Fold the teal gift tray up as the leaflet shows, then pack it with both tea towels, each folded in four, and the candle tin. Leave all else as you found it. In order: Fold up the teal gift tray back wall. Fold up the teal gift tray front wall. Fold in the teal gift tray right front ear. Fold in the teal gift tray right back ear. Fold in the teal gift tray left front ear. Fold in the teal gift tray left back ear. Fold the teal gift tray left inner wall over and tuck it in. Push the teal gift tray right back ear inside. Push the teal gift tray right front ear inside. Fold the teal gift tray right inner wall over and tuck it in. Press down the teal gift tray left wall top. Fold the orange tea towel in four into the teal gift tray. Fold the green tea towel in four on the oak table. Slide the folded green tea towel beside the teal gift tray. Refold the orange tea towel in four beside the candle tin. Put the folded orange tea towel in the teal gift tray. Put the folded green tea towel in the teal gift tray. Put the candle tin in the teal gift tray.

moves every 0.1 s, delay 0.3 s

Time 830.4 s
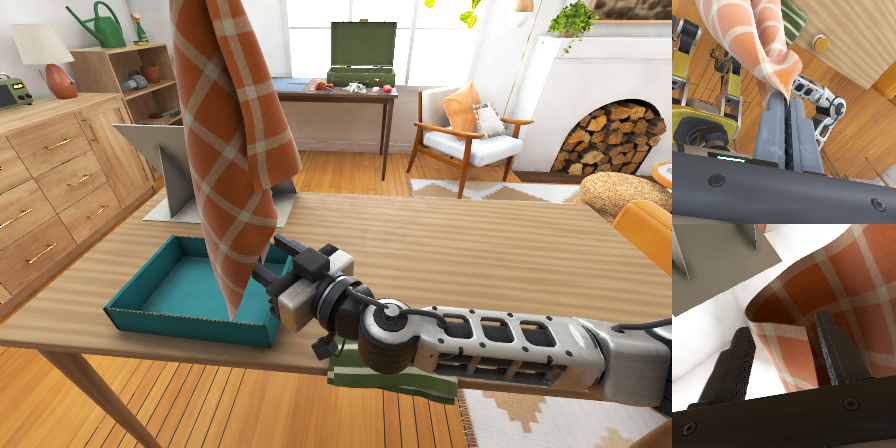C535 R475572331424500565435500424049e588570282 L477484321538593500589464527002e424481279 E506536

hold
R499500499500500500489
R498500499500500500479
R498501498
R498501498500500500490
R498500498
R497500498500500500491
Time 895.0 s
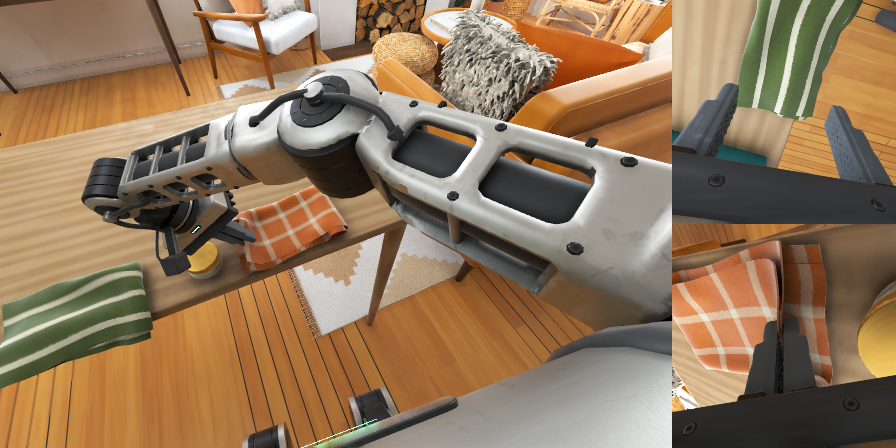C553 R464612322550584523424555465003e503540300 L401575288496600507544508410069e376516217 E483553

R499499500500500500519
R500498500
R499498499
R496496498499500501500
R494494497499500502500e501500501
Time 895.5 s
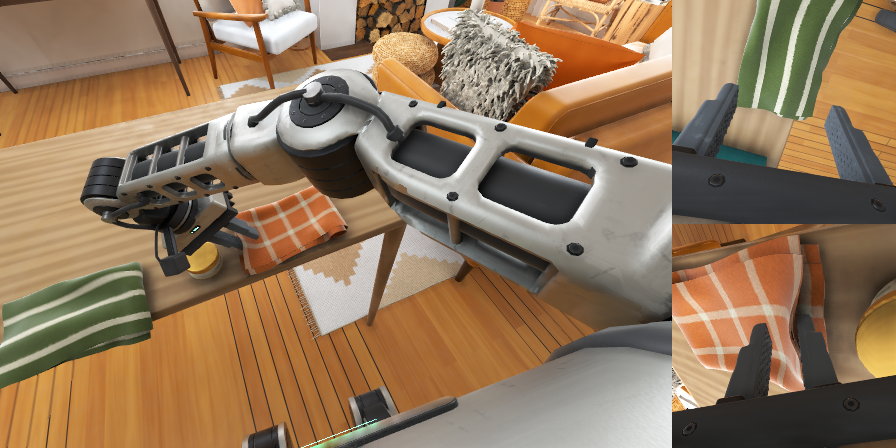C553 R464612322549584523424554465022e503540300 L401575288496600507544508410069e376516217 E483553

R492491496498500504500
R491489495497500505500
R491485496496500508500
R494482496495500511505
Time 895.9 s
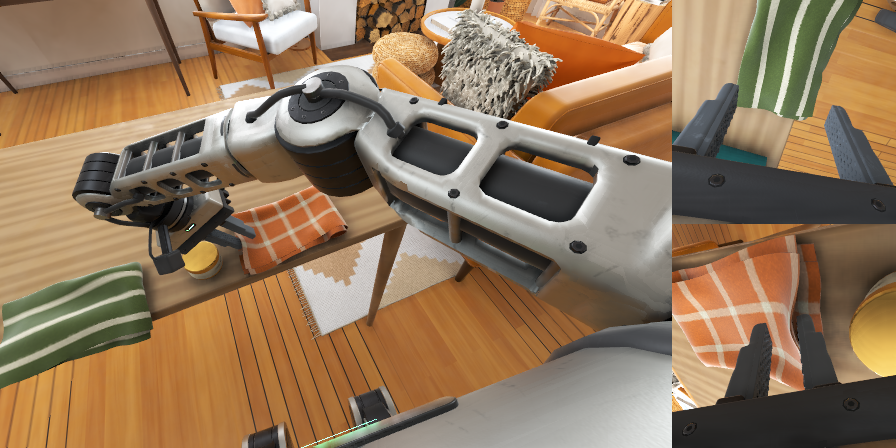C553 R462610322548585522423553465022e503539300 L401575288496600507544508410069e376516217 E483553

R500482497495499510500
R506483498495498508500
R512480498494496509500
R517475498494495511506
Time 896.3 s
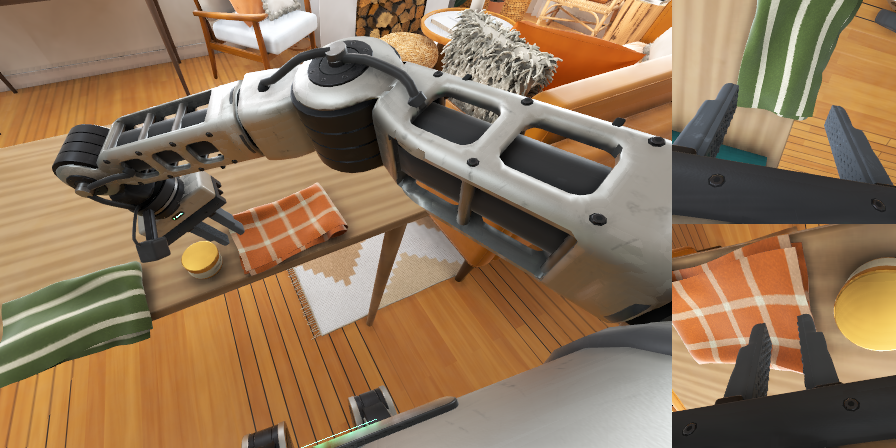C553 R459603320538591517417541462027e508534305 L401574288496600507544508410069e376516217 E483553

R521477498495493510500
R524483499496491508506
R527491502498488505500
R529497505500486503505
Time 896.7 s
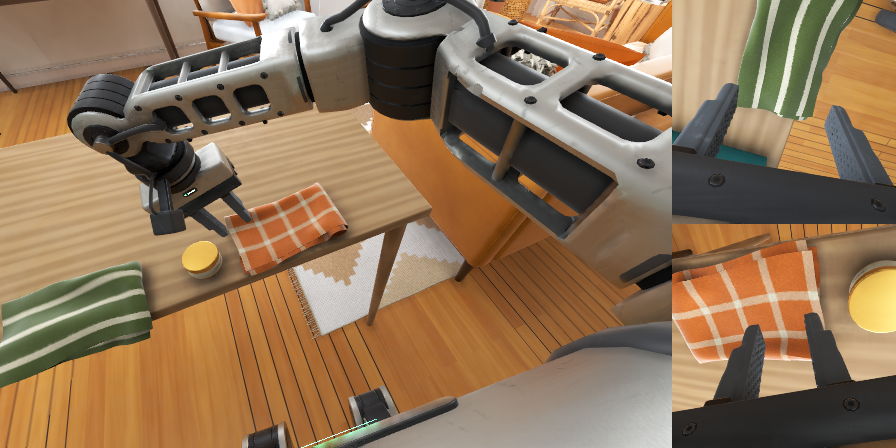C553 R463594319523597511415526455033e522528314 L401574288496600507544508410069e376516217 E483553

R530500505502485502500
R530500506503485502506
R531500505502485502500
R531501505502485502506
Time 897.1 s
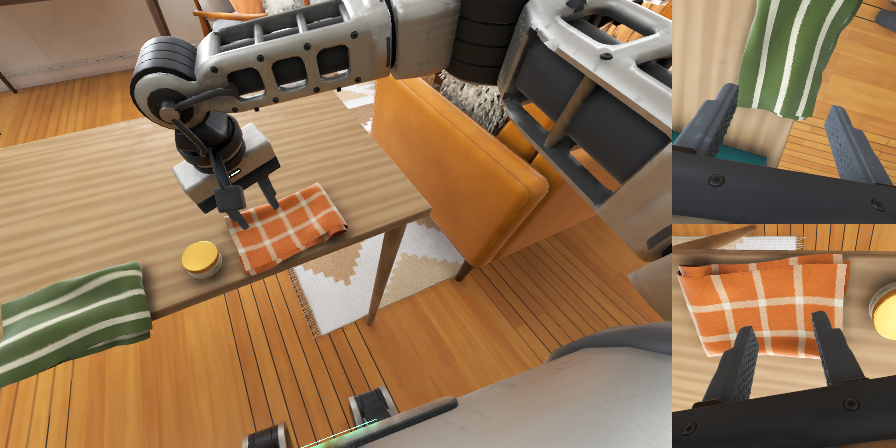C553 R475589319512599512422517440044e539524320 L401574288496600507544508410069e376516217 E483553

R531501505503485502500
R530501505503485503506
R530500505502485502500
R531500505502485502505
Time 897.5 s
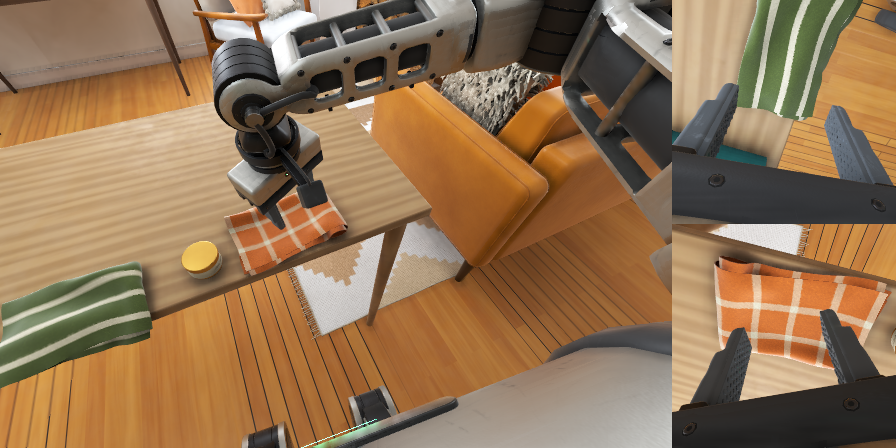C553 R488589321505598518437517424056e556523322 L401574288496600507544508410069e376516217 E483553

R531500505502485502500
R529500504502486502503
R523500504502489502500
R517500503502492501500
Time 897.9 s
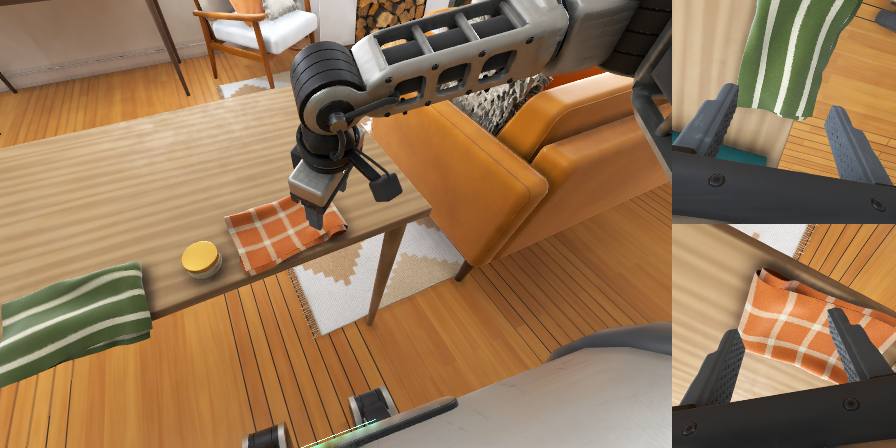C553 R501590324497598522456518412067e574523319 L401574288496600507544508410069e376516217 E483553

R509500501501495500500
hold
R500500500
hold
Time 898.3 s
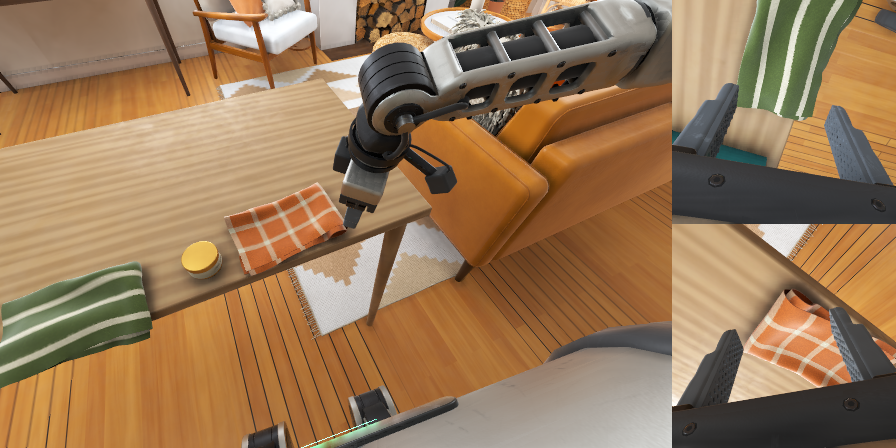C553 R512590325490597524471520406070e588524314 L401574288496600507544508410069e376516217 E483553

R500500500500500500505 L501500500500500500505
R499501499501498500500 L507502501501500501500
R499501498502496500500 L514504502503500501500
R500503497504494499500 L522507503504500502500
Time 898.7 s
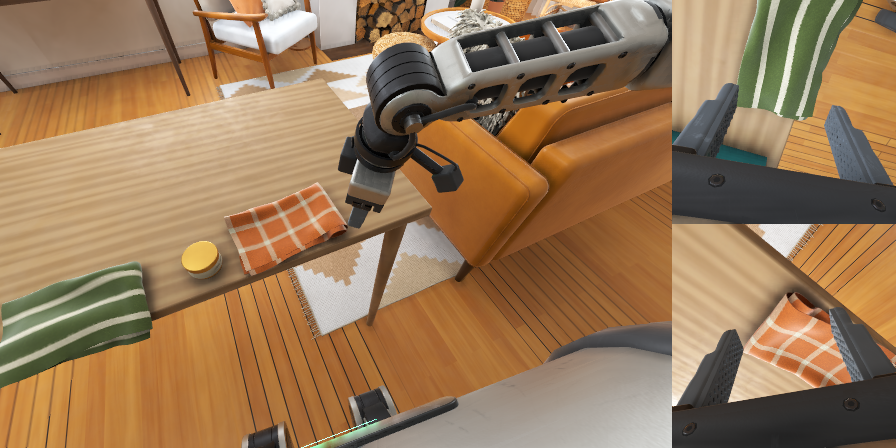C553 R512590325490597524473520406073e589524314 L401574288496600507544508410071e376516217 E483553

R500504496505492499504 L527509504505500503504
R499504495506490499500 L531509504506500503500
R499504495506490499503 L531509504507500503504
R499504495506490499500e500498500 L530510504507500503500e505492522
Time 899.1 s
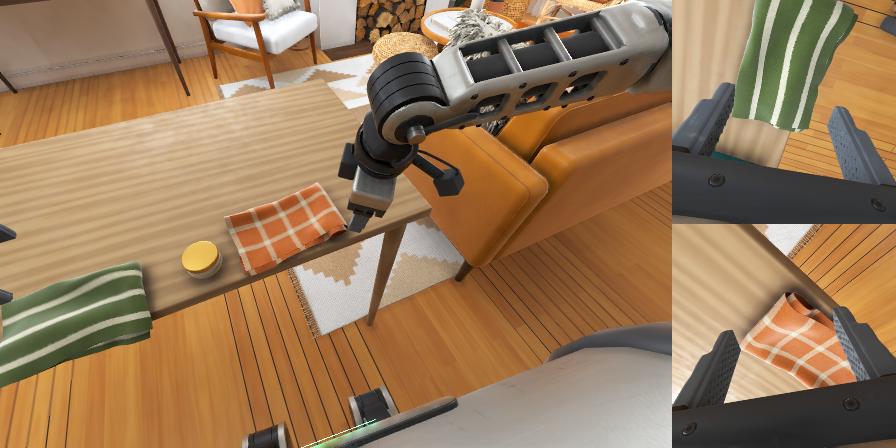C553 R512590324489596527480524405079e589524314 L408577289494599512544513411078e376515219 E483553

R499504495505490499504 L530510504506500502503e507490525
R499503496505490499500 L531510504506500502500
R499504496506491499503 L531510504506500503503
R499504496506491499500 L531510504506500503500
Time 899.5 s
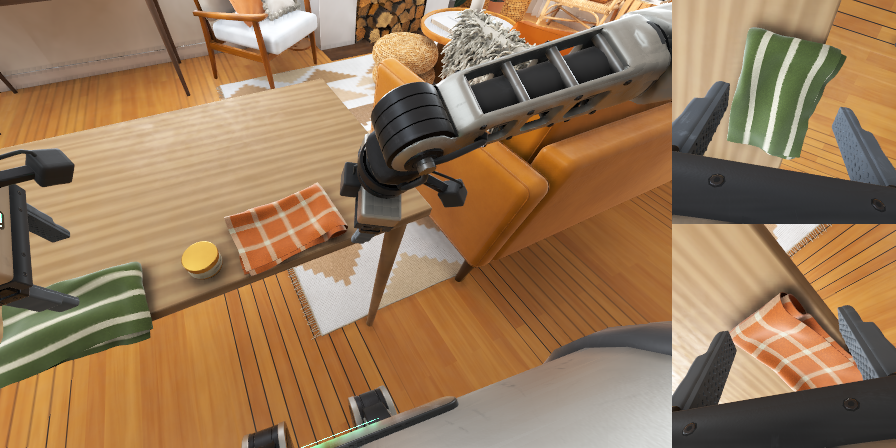C553 R512592322485593533495533406086e589525313 L422581291489597521543524413085e377513228 E483553

R498505496506490499504 L531510505506501502504
R496506498506490500500 L529511507506501502500
R495508500506491501505 L528513509506501502503
R493510502506491501500 L527515511507501502500e525505538
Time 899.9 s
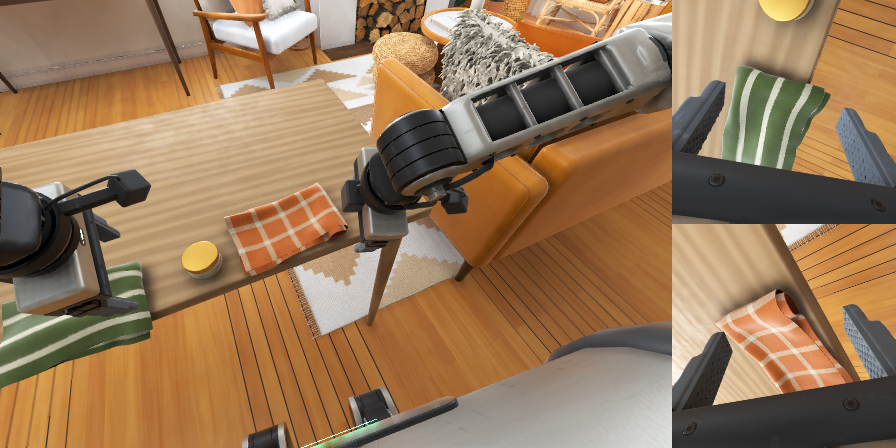C553 R511594320482590539509541409093e589525314 L435586292485594530541534415092e382510242 E483553

R492511503506491501504 L526515513507501502504
R491512504506491502500 L525515513507501502500
R490512504506491503504 L526515513507502501503
R490512504506492503500 L526515514507502501500
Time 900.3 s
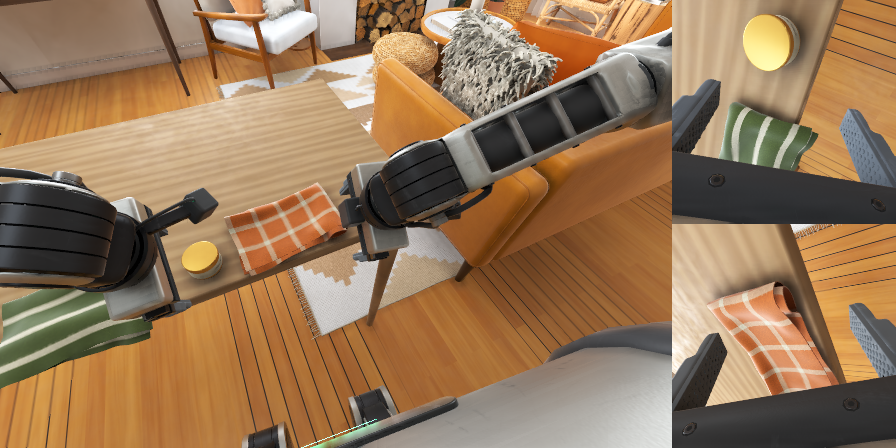C553 R509598320475586544521549416102e589528314 L448591297482590539539543419099e392511259 E483553

R491512505506493502500 L525516514507501502504
R492514507505494501500 L525516513507501502500
R493515508503495501500 L524516513506502502500
R494515509e494506502 L518518514505501501500e525514515
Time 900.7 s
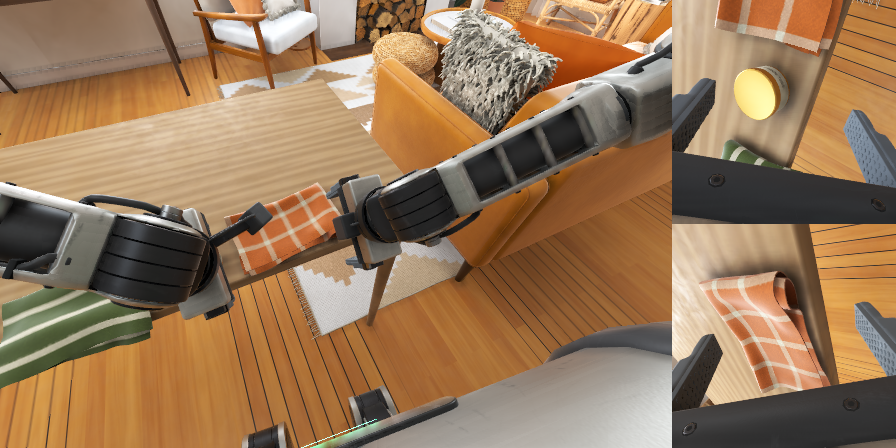C553 R504603322466581548529558424106e588533314 L459598303481585549536552423106e403518273 E483553

R494515510501499501500e492505503 L511520516504501501500e518514510
R494516511 L503523517e509516505
R494516511 L497524518501500500500
R496513509 L495520515
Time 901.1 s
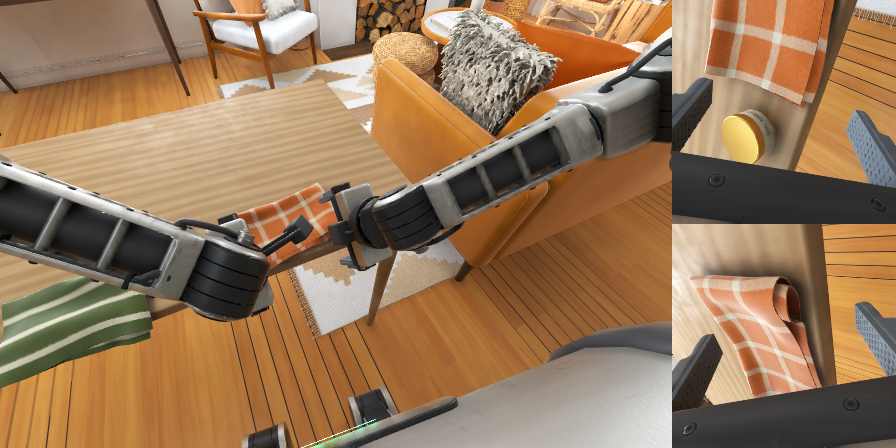C553 R501610326463578549533561428106e586537315 L468606309479580556534560427106e416525281 E483553

R497509506 L495515510
R499504504 L497508504
L499502501
R500500500
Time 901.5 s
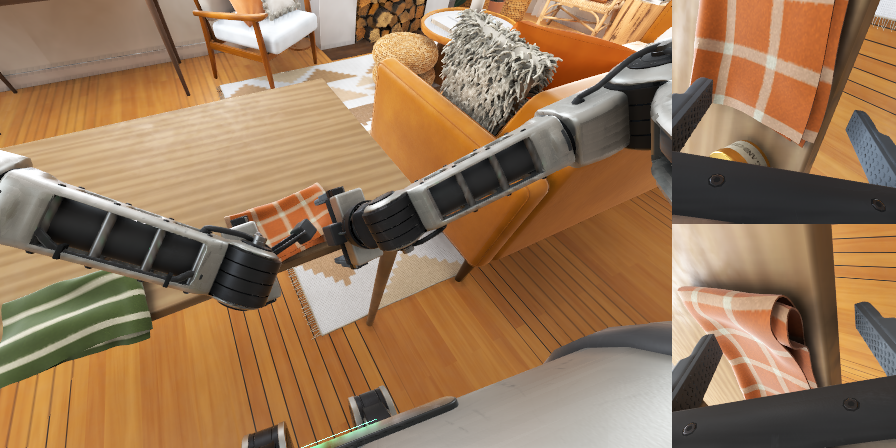C553 R499616330462578550533561428106e583539316 L467615316479579557533561428106e418532282 E483553

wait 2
R499501502 L499501501
R498503503 L498503503
R498504504 L498504503
R498503504 L499504503
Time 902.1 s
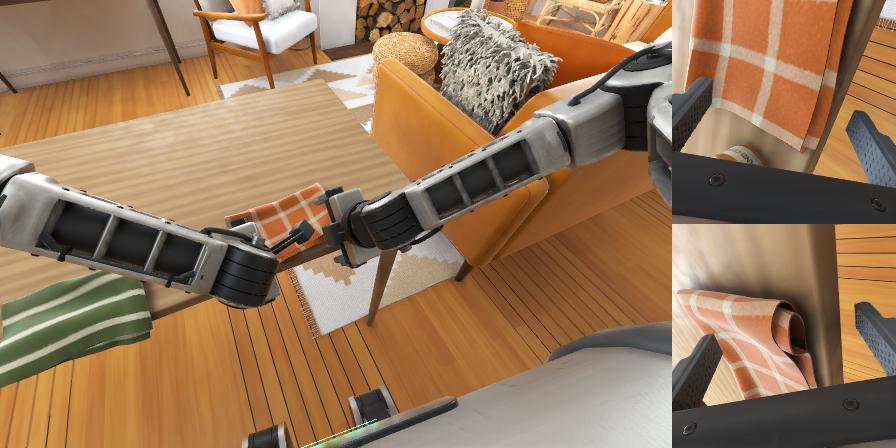C553 R499616331462578550533562428106e583540316 L466616316479579557533561428106e418533282 E483553

R498503504 L499504503
R498504504 L499504503
R498504504 L499504502
R499503504 L499504502
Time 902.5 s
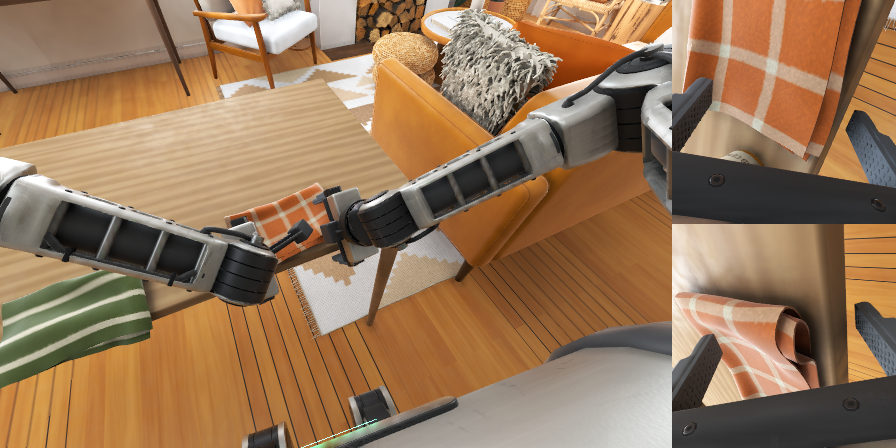C553 R498618333462578550533562428106e582541316 L465618318479579557533561428106e418533282 E483553

R499504504 L499504502
R499505503 L499504503
R499505502 L499504502
R499505502 L500505501
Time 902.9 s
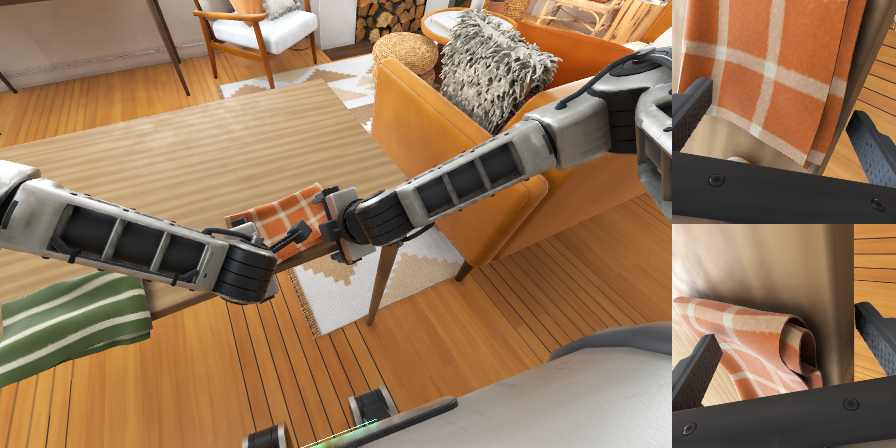C553 R497619335462578550533562428106e581541316 L465620319479579557533561428106e418535282 E483553

R499505501 L500505500
R500504500 L500505500
R500503500 L500504500
R500503500 L500503500
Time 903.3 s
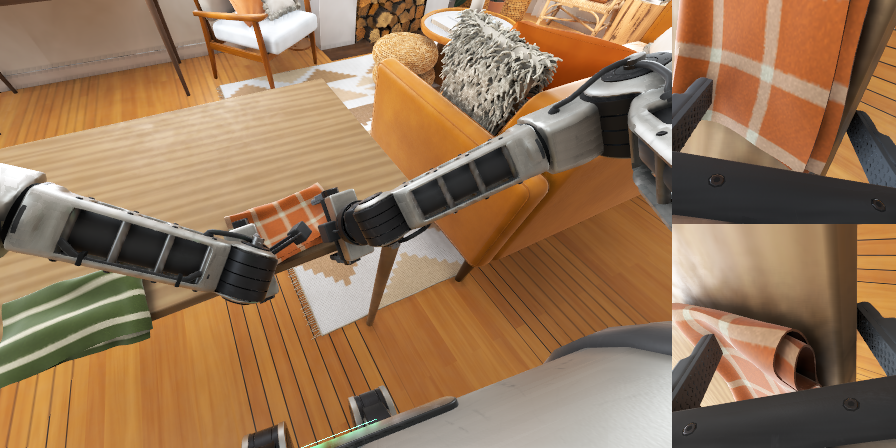C553 R497622336462578550533562428106e580543316 L465622320479579557533561428106e418536282 E483553

R500503500 L500502500
L500502500
R500502500 L500502500
L500502500
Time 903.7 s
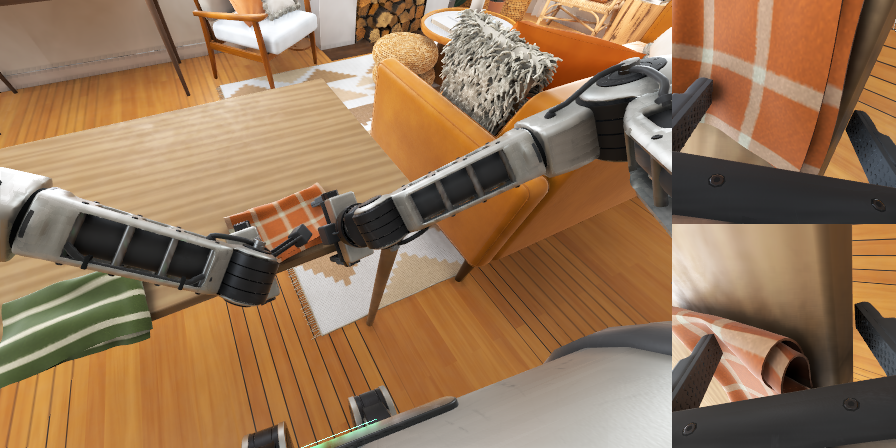C553 R497623335462578550533562428106e580544316 L465623319479579557533561428106e418537282 E483553

R500502500 L500502499
R501503500 L500502499e502498501
R500500500 L500500500e500499500
Le498501499
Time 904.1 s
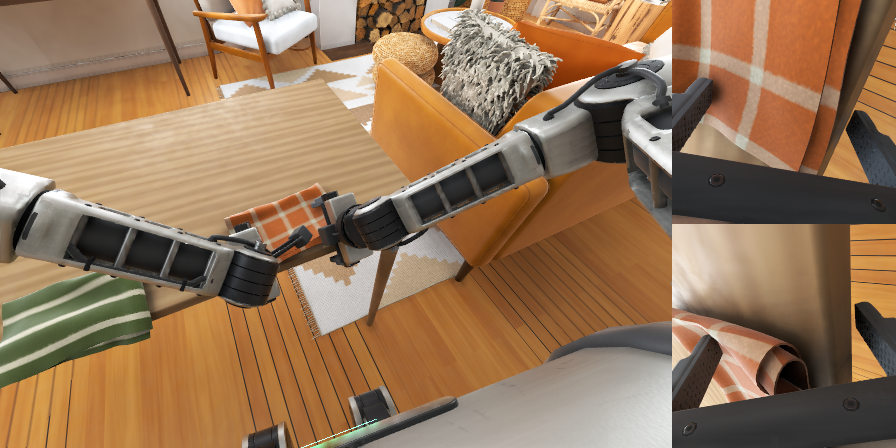C553 R497624336462578550532562428106e580544316 L465624320479579558533561428107e418538282 E483553

R500500500
hold
hold
hold
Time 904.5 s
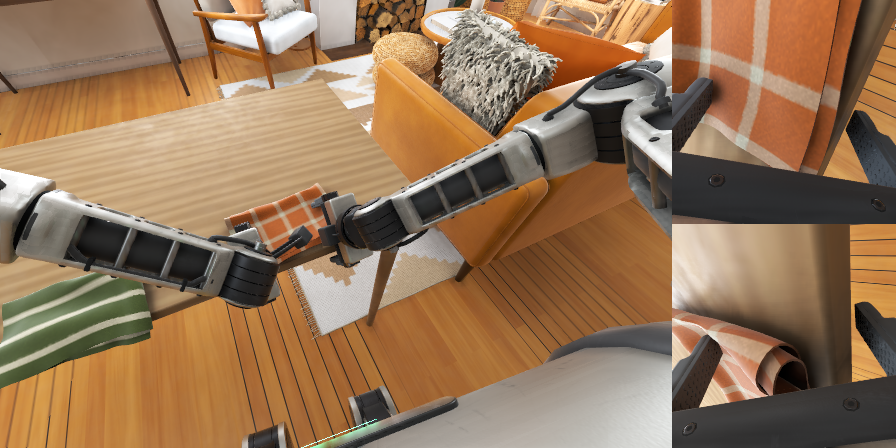C553 R497624336462578550532562428106e580544316 L465624320479579558533561428106e418538282 E483553

R501501498 L500501499500501500500
R501501497 L501501497
R501501496 L502501496
R502501495 L502501497
R503501494e506507496 L502501497
R502501493e510514493 L502501496
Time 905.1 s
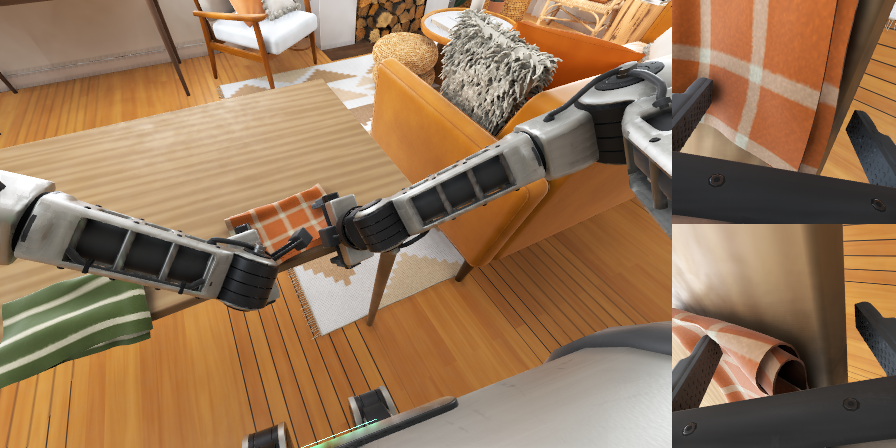C553 R497624335462578550532562428106e580545316 L465624319479579558532562428107e418538282 E483553

R500501493499500500500e516530484 L502501496
R502501495499500500497e521539476 L502501496500500499496
R505500497e517531478 L502501496
R504501498500500499495e510519485 L501501496499500500495
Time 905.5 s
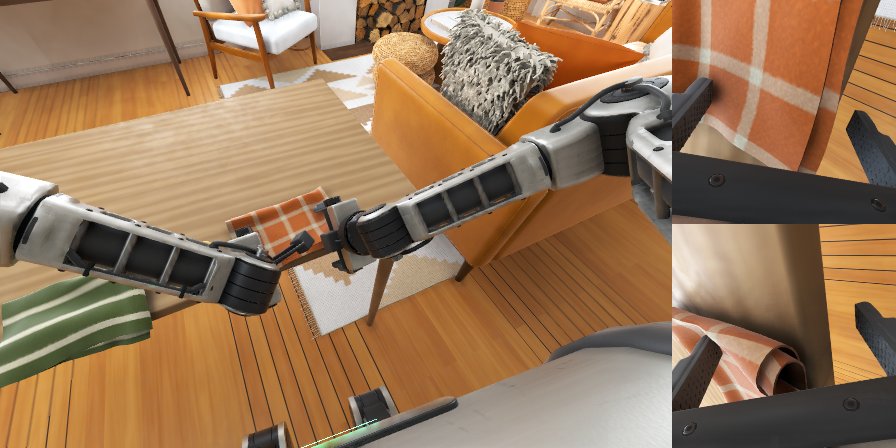C553 R498624332462578550532562428106e582547314 L466624317479579558532562428107e419538282 E483553

R502500499e504510492 L501500498
R502501498499500500495 L501501498499500500495
R501500498 L501500498
R501500498499500500495 L501501497499500499495
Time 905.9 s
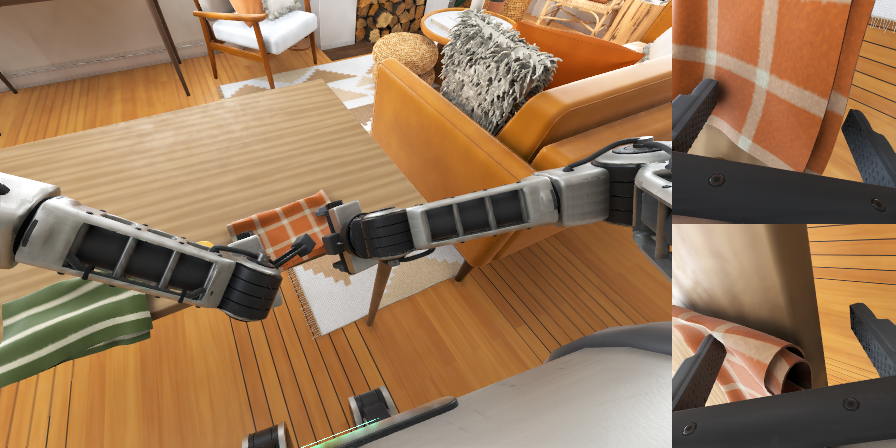C553 R499623331462578550533562428099e589560306 L466623316479578559532562429099e419539282 E483553

R501500498 L501500497
R501501498499500499495 L501501497499500499495
R501500498 L501500498
R501500498499500500495 L501501498498500500495
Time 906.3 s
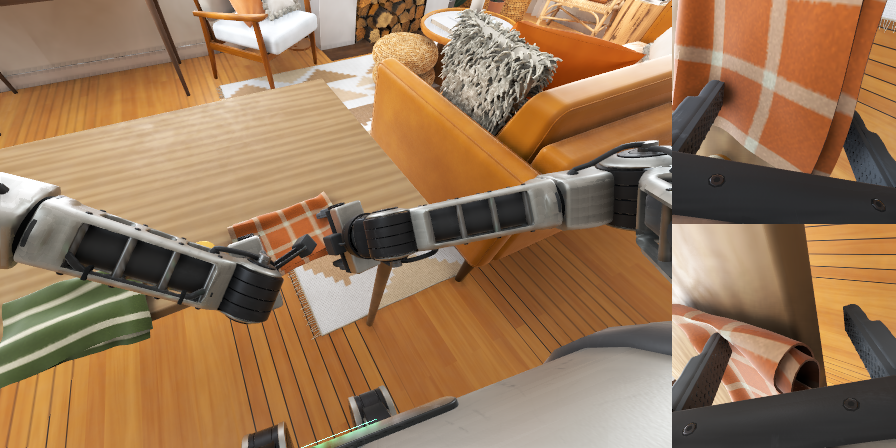C553 R499623330461578550533562429089e590561305 L467623316479578559532562429090e419538282 E483553

R501500498 L501500498
R501501498499501499496 L501501497499500499495
R501500498 L501500497
R501500497499500500495 L500501498499500500494
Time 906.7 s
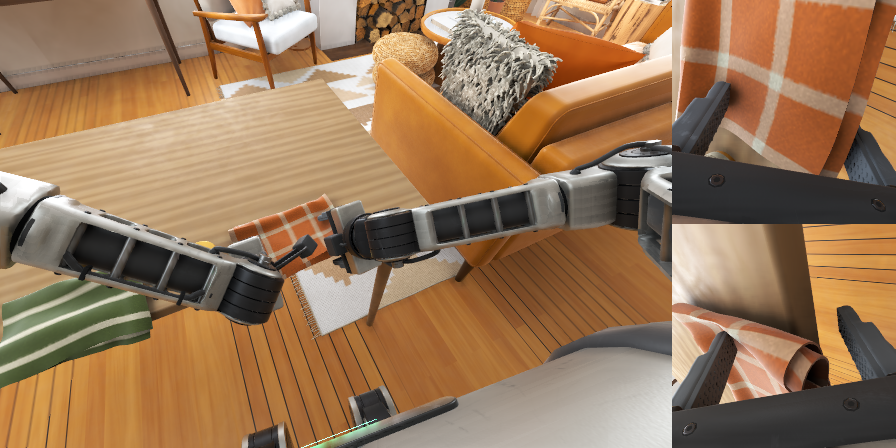C553 R500622329461578550533562429080e590561305 L467622315479578559532562429081e419538282 E483553

R501500498 L500500498
R501500498 L501501497
hold
hold
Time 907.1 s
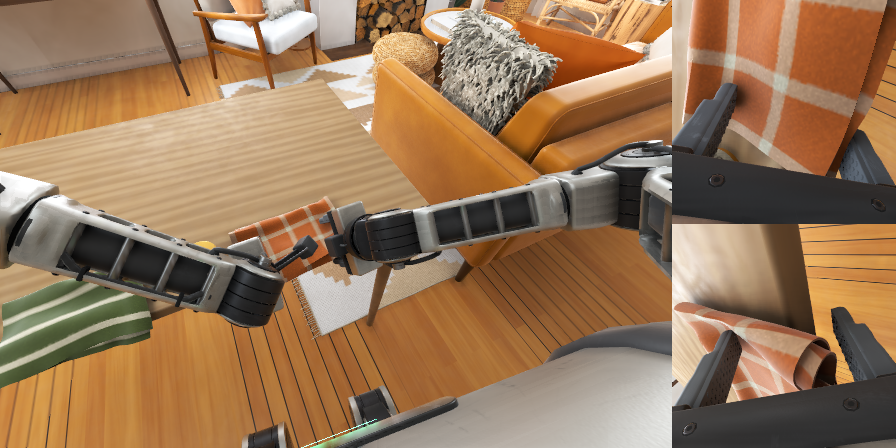C553 R500621329462578550532562428072e591561305 L467621314479578559532562429071e419538282 E483553

hold
L500501500499500499504
R500500500500500500504
R500497500 L500497500500500500497
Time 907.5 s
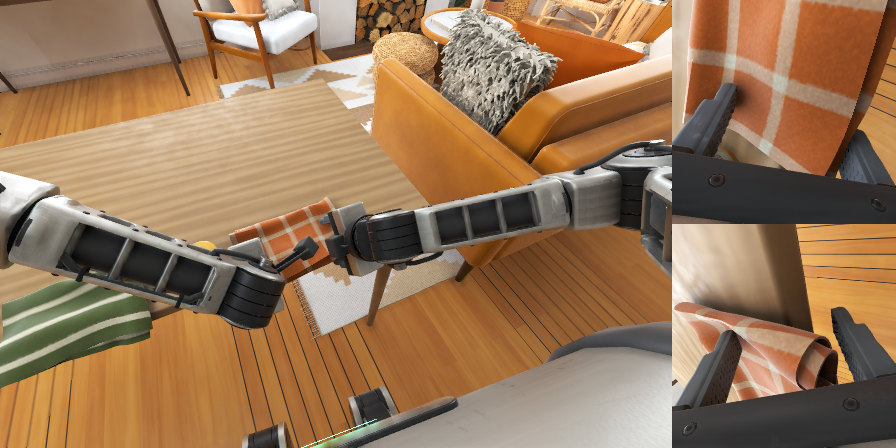C553 R500621328462578549532561428072e591560305 L468621313479578559532562429071e419538282 E483553

R501494499500500500497 L500493500
R500491499e500493503 L500491500
R500490499500500500496 L500490500500500500497
R500490500 L500490500
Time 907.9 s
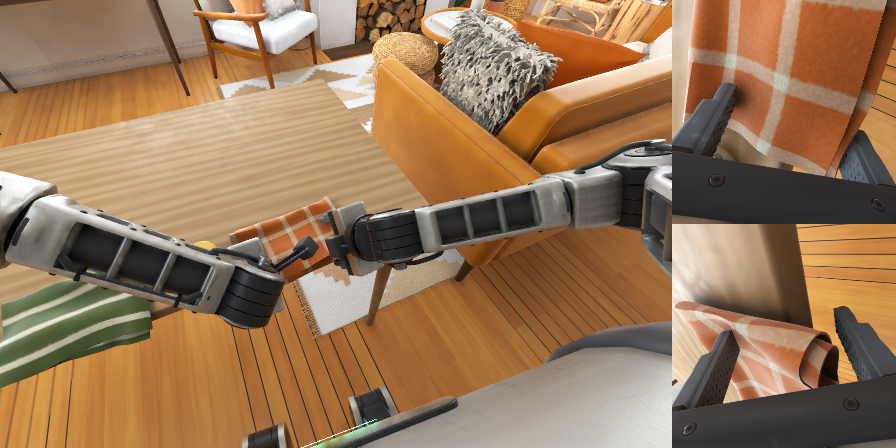C553 R500620328462578549533561428075e591560305 L468620313480579558532562428072e419538282 E483553

R501491500500500500493 L500490499500500500493
R501491498 L501491498
R501491497500500500491 L502491497500500500491
R501492497 L502492497
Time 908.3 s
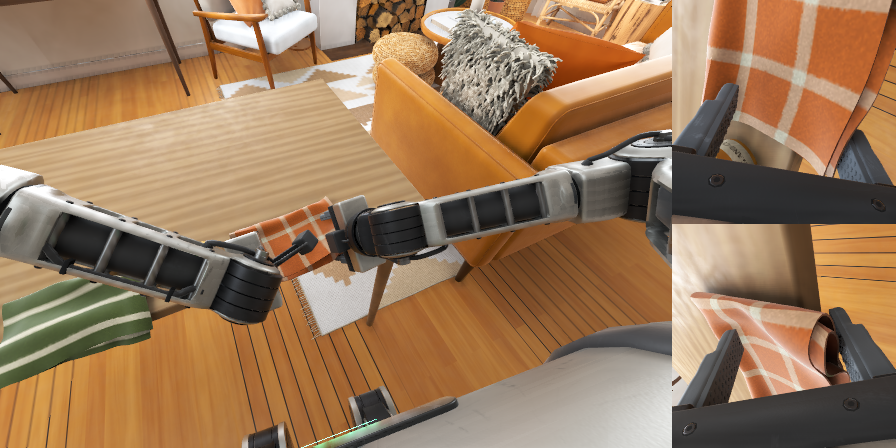C553 R500616328462578550533561428062e592558306 L468616313480579558532562428062e418535282 E483553

R501494497500500500491 L501494497500500500491
R502496497 L502496496
R502497496500500500491 L502497496500500500491
R502500496 L502499497
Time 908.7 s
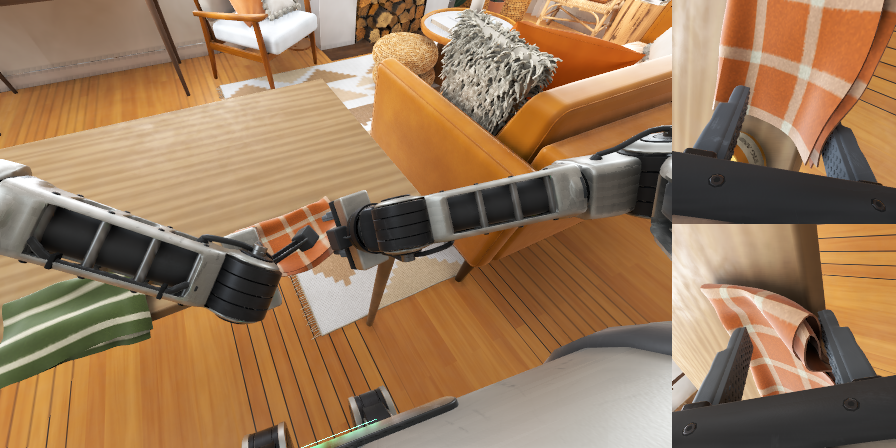C553 R501613326462578549533561428044e593556306 L468613312480579558532562428044e417533282 E483553

R502502497500500500491 L501502497500500500491
R502503497 L502503496
R501503496500500500490 L502503496500500500491e503499502
R501503495 L502504496
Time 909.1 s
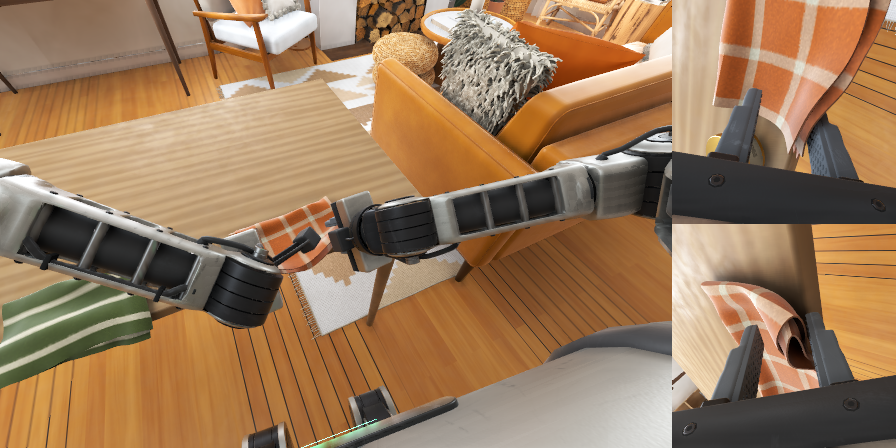C553 R502612325462578549533561428026e593556305 L469612310480579558532562428026e418533282 E483553

R501503495500500500492 L502503496500500500492
R502503496 L502503496
R502502497500500500495 L501502496500500500495
R501502497e498494504 L501502497
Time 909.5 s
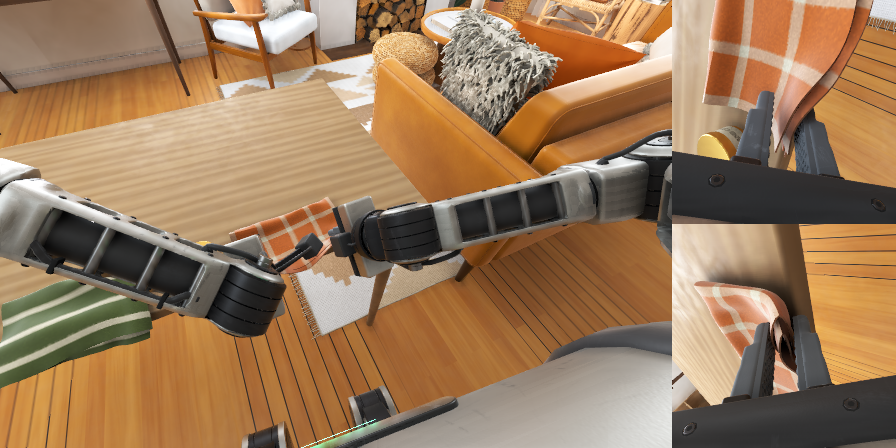C553 R502613323462578550532562428007e594557305 L470613308480579558532562428009e419533283 E483553

R502504496e497491506 L502503496
R502503497499500499500e498494504 L501503497
Re499498502
hold
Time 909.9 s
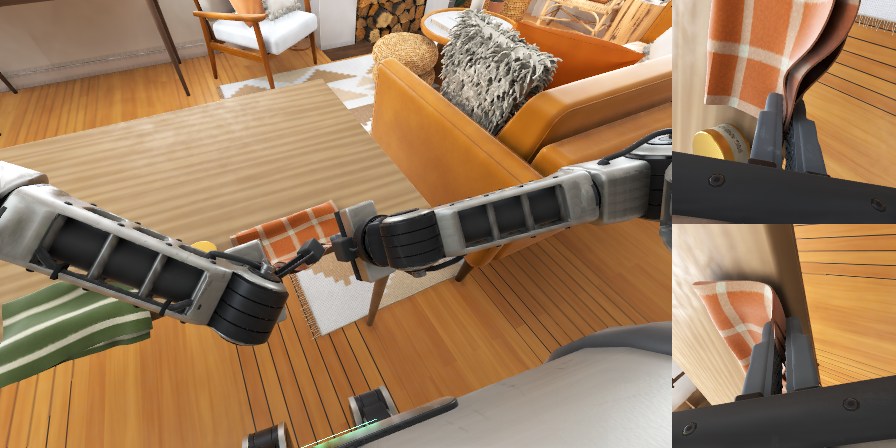C553 R503613322461577550532562429005e594556305 L470613307480578559532562429005e420534283 E483553

hold
hold
R500499500498500499500 L499498501498500499500
R500494502497500499500 L499493502497500499500
R498488504496500498500 L498487504496500499500
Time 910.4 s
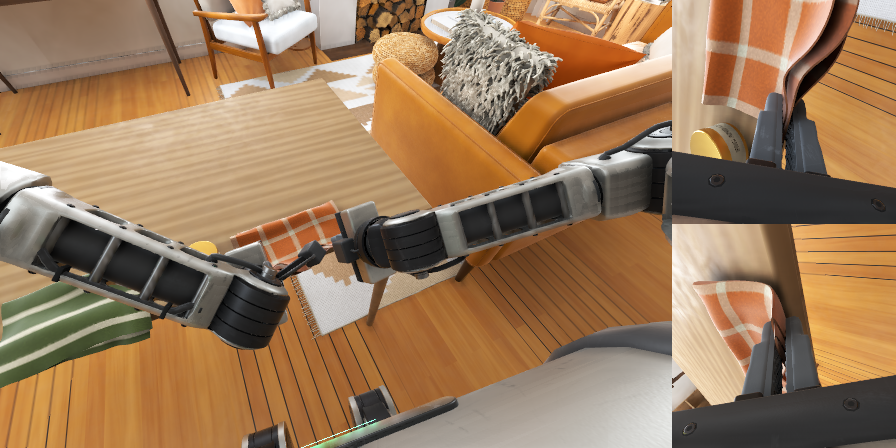C553 R503613321462577550532562429005e594555306 L471613307480578559532562429005e420534283 E483553

R497483506496500498500 L497482506496500499500
R496481507496500498500 L497481507496500498500
R496481508495500497500 L497481508495500497500
R496481509494500497500 L496481508494500497500
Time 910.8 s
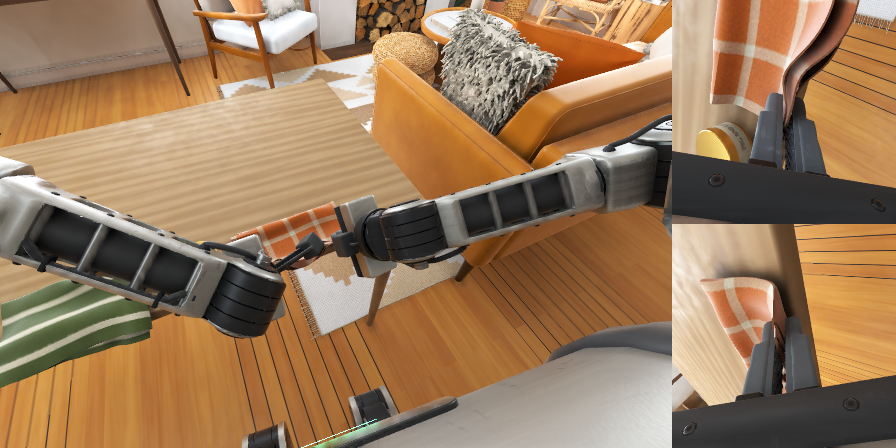C553 R503610322463580548533559427005e593552307 L470610307480580556533559427004e418531282 E483553

R496482508494500497500 L496481508494500497500
R497482508494500497500 L497482507494500497500
R497482508493500497500 L497482508494499497500e494484494
R496481507493500497500 L496482508493499497500
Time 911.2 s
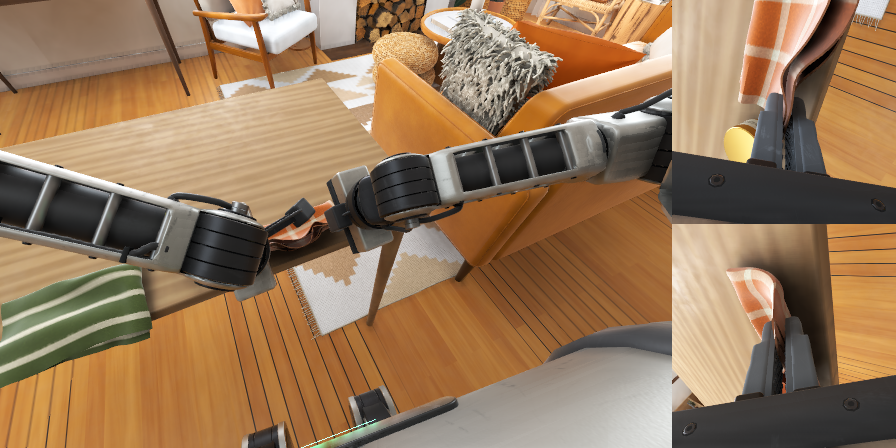C553 R501602326466584542535553423005e591547310 L469602311484585550535552422004e413524280 E483553

R496481506493500497500 L497482507492500497500
R498481506492500496500 L497481506492500497500
R498481506492500496500 L498480505493500497500
R498481505492500496500 L498480505493500496500
